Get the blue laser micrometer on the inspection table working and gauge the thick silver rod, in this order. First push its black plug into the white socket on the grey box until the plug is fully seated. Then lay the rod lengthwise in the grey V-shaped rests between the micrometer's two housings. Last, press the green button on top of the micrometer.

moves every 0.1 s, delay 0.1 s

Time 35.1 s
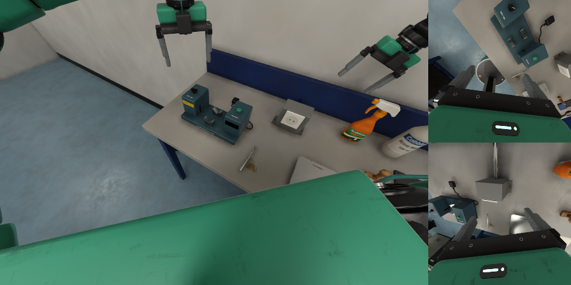C556 R625579363466593509587535465110e657544267 L481557357500600500597500522110e405515304

R475527514496506509500e495545525
R469523518496504508500e491541528
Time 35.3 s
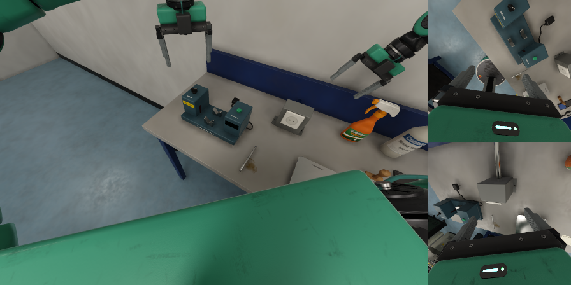C556 R622586366459591508581541458110e657552270 L481557357500600500597500522110e405515304

R463518520496503507500e487535533
R458513521496502506500e484531535
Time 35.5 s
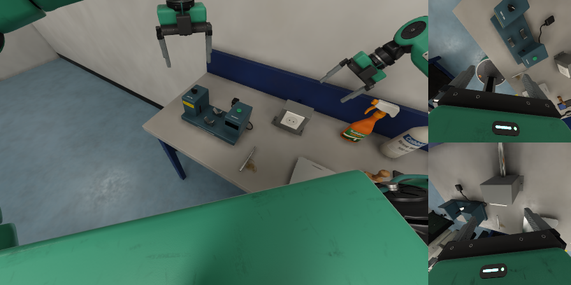C556 R616592370454588507577544454110e655561275 L481558357500600500597500522110e405515304

R455509521496501505500e482523536
R452505521496500504500e479518539
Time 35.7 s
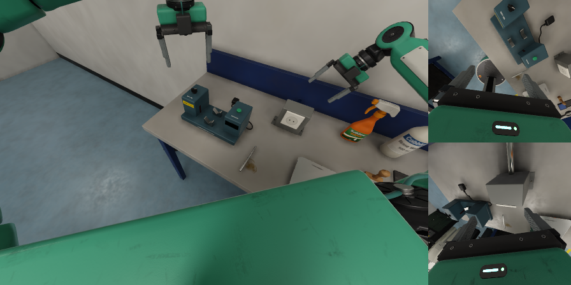C556 R607595375450586505574546452110e652567282 L481557357500600500597500522110e405515303

R451500520497499502500e478513538
R452497519498498501500e477508537
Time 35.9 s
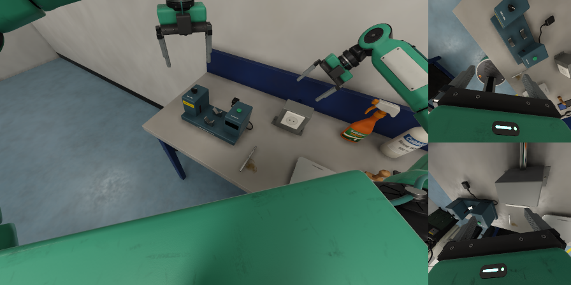C556 R597596379447585502573547450110e648571290 L481557357500600500597500522110e405515303

R452493518499498500500e476503536
R454490515499498499500e476499534
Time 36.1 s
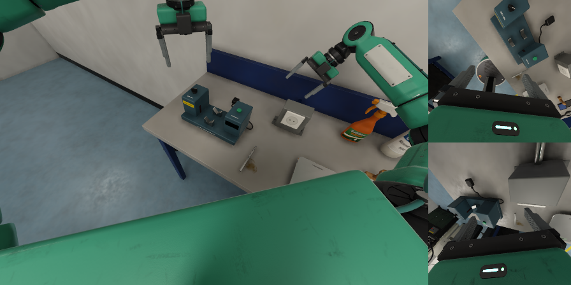C556 R589596383447584500573546450110e643572297 L481557357500600500597500522110e405515303

R457488513499498498500e476496532
R460487511499499498500e477492530
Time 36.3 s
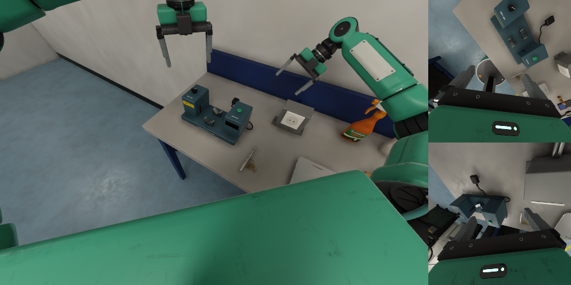C556 R577594387447585497575545451110e639572304 L481557357500600500597500522110e405515303

R464487509500499498500e479493525
R468487507501499497500e481493521
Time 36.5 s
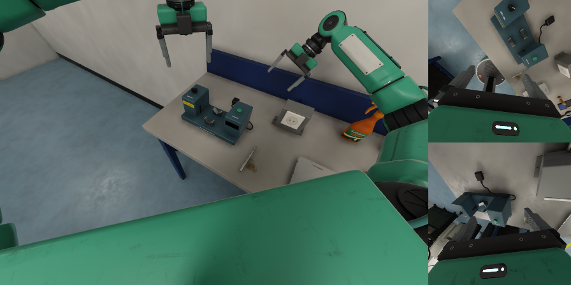C556 R569592390448586496576543451110e634570310 L481557357500600500597500522110e406515303

R473488506501499497500e482490520
R477489504501499497500e485490516
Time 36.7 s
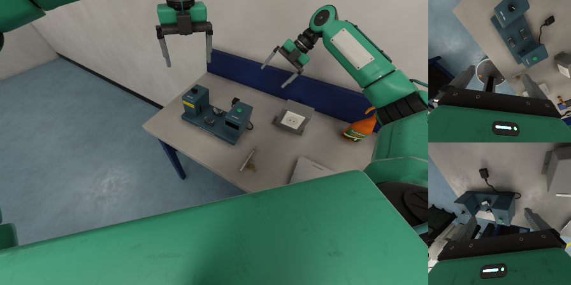C556 R562589392450587496577542452110e630569315 L481557357500600500597500522110e406515303

R481490503501499498500e487492513
R485492501e489494511
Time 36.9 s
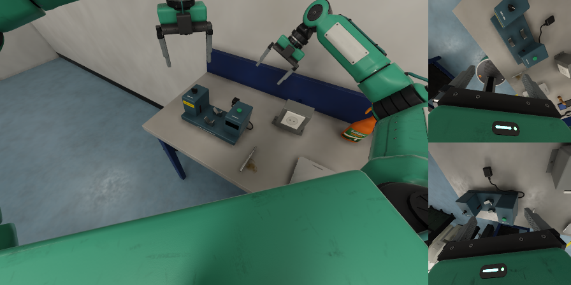C556 R557587393452588496578540453110e627566318 L481557357500600500597500522110e406515303

R490494500500500499500
R495496499
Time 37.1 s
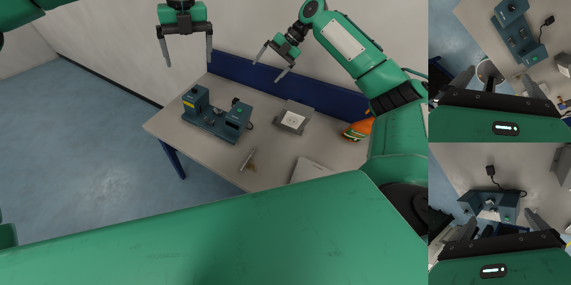C556 R554586394453588496579540453110e626565320 L481557357500600500597500522110e406515303

R498498499
hold
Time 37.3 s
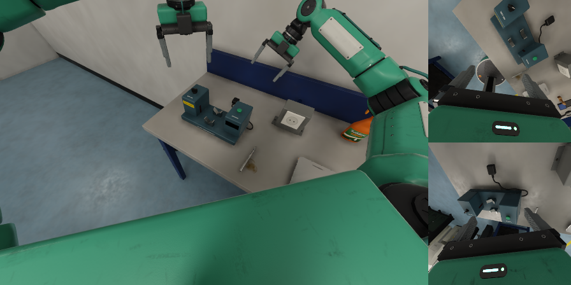C556 R552585394454589496579539453110e625564321 L481557357500600500597500522110e406515303

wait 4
R499498497
hold
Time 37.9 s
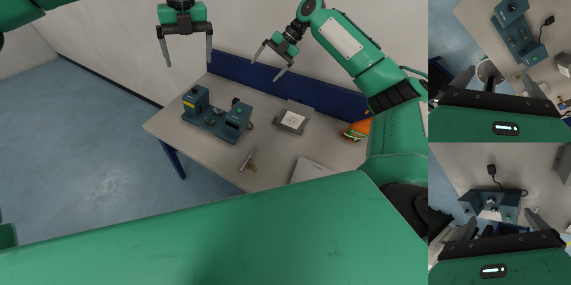C556 R552585394454589496579539453110e625564321 L481557357500600500597500522110e406515303

hold
R499505501501500500497
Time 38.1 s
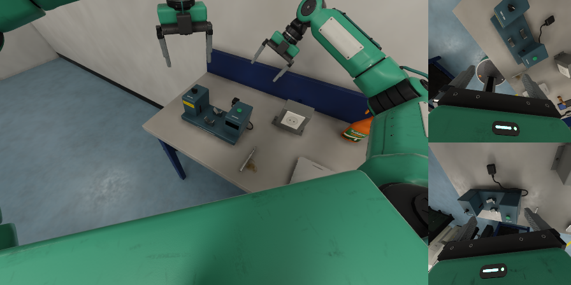C556 R552585394454589496579539453110e625564320 L481557357500600500597500522110e406515303

R499513504501500500489
R500526509
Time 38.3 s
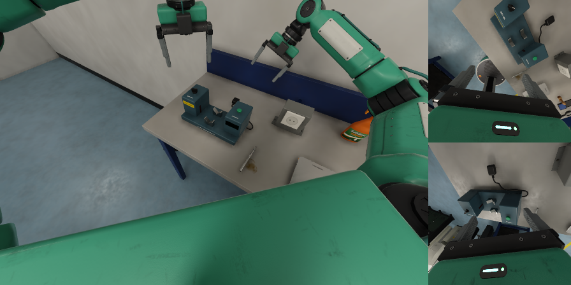C556 R552586395454589496579540453099e625565321 L481557357500600500597500522110e406515303

R501537513500499500491
R501543515
